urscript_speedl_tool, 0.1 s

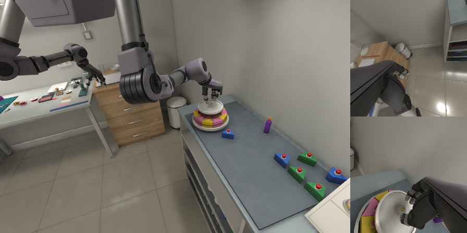R 133 446 747, 0 100 0, 76 0 65, 32, tips 15 23 124, 23 70 125, 5 70 125, -11 40 66, -27 38 59. L -532 392 937, -19 94 -28, -48 -34 -81, 96, tips 15 12 123, 26 -105 124, 5 -106 125, -16 -106 122, -40 -102 103. Base. Camera 604, -6 58 81, 99 11 0

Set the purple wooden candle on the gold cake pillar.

speedl(in_tool([-0.124, 0.060, 0.016, 0.00, 0.00, -0.09]), a=5) # right
rq_move(169) # right
set_thumb([0.000, 0.000, 0.000]) # right
set_index([0.000, 0.000, 0.000]) # right
set_middle([0.000, 0.000, 0.000]) # right
set_ring([0.000, 0.000, 0.000]) # right
set_little([0.000, 0.000, 0.000]) # right
speedl(in_tool([0.000, 0.000, 0.000, 0.00, 0.00, 0.00]), a=5) # left
rq_move(0) # left
set_thumb([0.000, 0.000, 0.000]) # left
set_index([0.000, 0.000, 0.000]) # left
set_middle([0.000, 0.000, 0.000]) # left
set_ring([0.000, 0.000, 0.000]) # left
set_little([0.000, 0.000, 0.000]) # left
set_base([0.000, 0.000, 0.00])
